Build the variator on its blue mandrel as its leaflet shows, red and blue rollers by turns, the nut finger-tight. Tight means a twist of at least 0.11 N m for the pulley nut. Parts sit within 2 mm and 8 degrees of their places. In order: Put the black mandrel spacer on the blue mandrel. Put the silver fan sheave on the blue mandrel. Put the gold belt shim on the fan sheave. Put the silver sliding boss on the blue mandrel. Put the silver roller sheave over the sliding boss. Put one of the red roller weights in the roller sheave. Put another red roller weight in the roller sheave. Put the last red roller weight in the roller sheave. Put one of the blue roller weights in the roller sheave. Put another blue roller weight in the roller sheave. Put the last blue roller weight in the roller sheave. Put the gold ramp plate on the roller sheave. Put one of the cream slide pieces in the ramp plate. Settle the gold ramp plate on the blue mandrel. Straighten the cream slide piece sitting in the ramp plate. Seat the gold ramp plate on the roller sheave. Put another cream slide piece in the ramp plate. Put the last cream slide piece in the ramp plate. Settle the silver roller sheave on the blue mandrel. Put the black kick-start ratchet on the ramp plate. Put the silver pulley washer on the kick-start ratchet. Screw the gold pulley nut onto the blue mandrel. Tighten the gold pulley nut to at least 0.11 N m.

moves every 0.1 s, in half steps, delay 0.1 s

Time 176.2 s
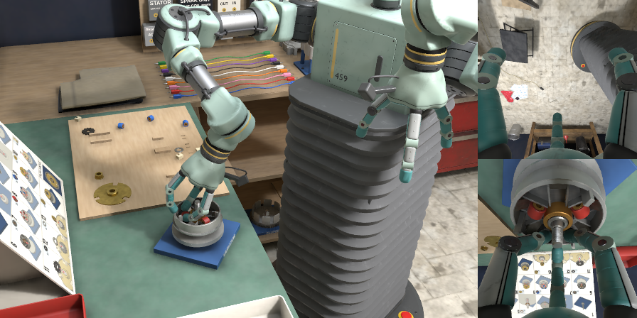C533 R471682483457590493471479407020t500482646i516509646m485509646e465603545 L569617445500600500427500568142t500582647i571459647m429459647e637576439

R499478502500504494500
R495468503499516482500t500495500i503502500m496502500
R489460505497532466500
R486458508495546452500
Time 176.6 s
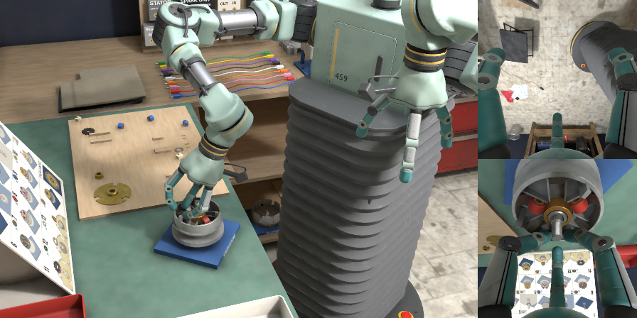C533 R471679483462592495465481408024t500480646i517510646m483510646e464601547 L569617445500600500427500568142t500582647i571459647m429459647e637576439

R482460509497556441500
R484468509497552443500
R487476506496540455500
R495486505497524474500
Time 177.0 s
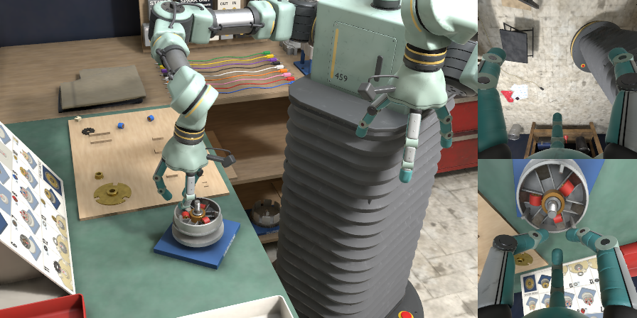C533 R469673484492600500435495424029t500477646i519511646m481511646e460604553 L569617445500600500427500568142t500582647i571459647m429459647e637576439

R497492505499512488500
hold
hold
hold
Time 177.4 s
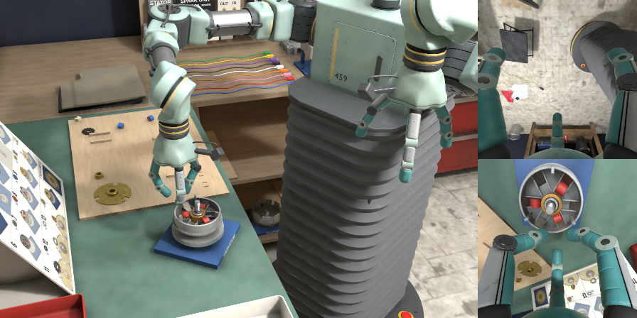C533 R468672485500600500430500429029t500477646i519511646m481511646e460605554 L569617445500600500427500568142t500582647i571459647m429459647e637576439

R499494513500506500500
R497490528500516500500
R489490561500534500500e477506552
R484492593500554500500e465514586
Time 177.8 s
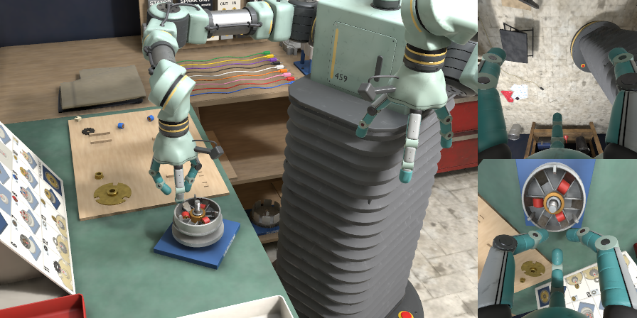C533 R468671488500600500424500435029t500477646i519511646m481511646e458604558 L569617445500600500427500568142t500582647i571459647m429459647e637576439

R478496626500572500500
R475498645500584500500
R475500656500592500500
R478500657500594500500
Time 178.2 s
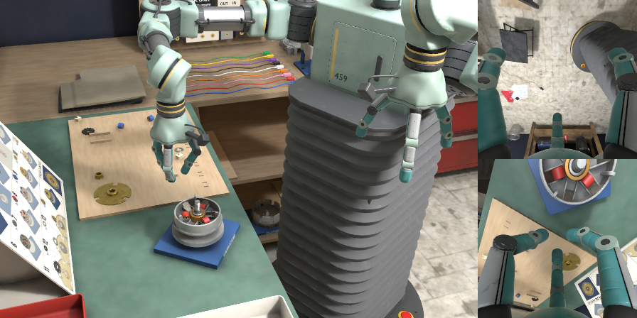C533 R463671511500600500403500475029t500477646i519511646m481511646e451607580 L569617446500600500427500568142t500582647i571459647m429459647e637576439

R482498656500596500500
R484498657499594498500
R488498656499594498500
R490498658502594499500
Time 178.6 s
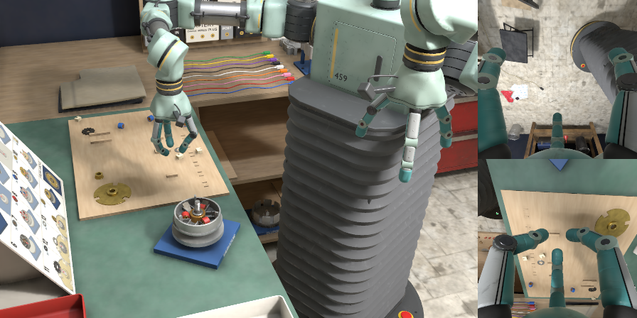C533 R460671537500600499404501530029t500477646i519511646m481511646e451610608 L569617446500600500427500568142t500582647i571459647m429459647e637576439

R492498657502594499500
R497498658502594499500
R501502659502594499500
R505506658502594499500
